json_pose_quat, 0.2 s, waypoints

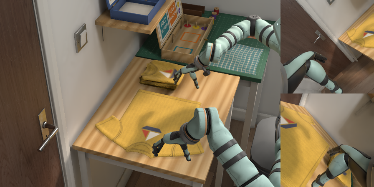R 525 -175 103, 0 0 -100, 100 0 0, 81, tips 13 -10 103, 18 89 104, 3 90 105. L 408 419 277, -1 -3 -100, -100 -4 1, 81, tips 13 10 103, 18 -89 104, 3 -89 105. Base. Camera 148 1362 1268, 28 -74 -61, -94 -35 -1
{"right": {"position": [0.525, -0.175, 0.103], "rotation": [0.001, 0.706, 0.708, 0.001], "gripper": 0.081, "thumb": [0.013, -0.010, 0.103], "index": [0.018, 0.089, 0.104], "middle": [0.003, 0.090, 0.105]}, "left": {"position": [0.408, 0.419, 0.277], "rotation": [0.016, 0.720, -0.694, 0.008], "gripper": 0.081, "thumb": [0.013, 0.010, 0.103], "index": [0.018, -0.089, 0.104], "middle": [0.003, -0.089, 0.105]}, "base": [0.000, 0.000, 0.000]}

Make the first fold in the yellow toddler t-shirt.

{"right": {"position": [0.525, -0.175, 0.102], "rotation": [0.002, 0.705, 0.710, 0.001]}, "left": {"position": [0.438, 0.398, 0.227], "rotation": [0.039, 0.737, -0.675, 0.020]}, "base": [0.000, 0.000, 0.001]}
